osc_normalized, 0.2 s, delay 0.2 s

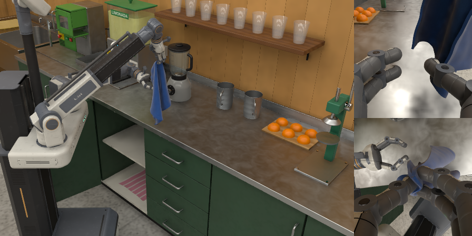R 578 206 1314, 6 45 -89, 57 -75 -35, 0, tips 0 -3 145, 12 12 147, -12 10 146. L 555 342 1086, 69 -69 -21, -71 -70 -2, 26, tips 0 22 145, 12 -21 147, -12 -21 147. Camera 628 -1809 2073, 2 87 -49, 100 -2 1

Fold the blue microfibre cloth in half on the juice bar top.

[0.000, 0.000, 0.000, 0.000, 0.000, 0.000, 1.00, 0.000, 0.000, 0.000, 0.000, 0.000, 0.000, 0.000, 0.000, 0.000, 0.000, 0.000, 0.000, 0.000, 0.000, 0.000, 0.59, 0.000, 0.000, 0.000, 0.000, 0.000, 0.000, 0.000, 0.000, 0.000]
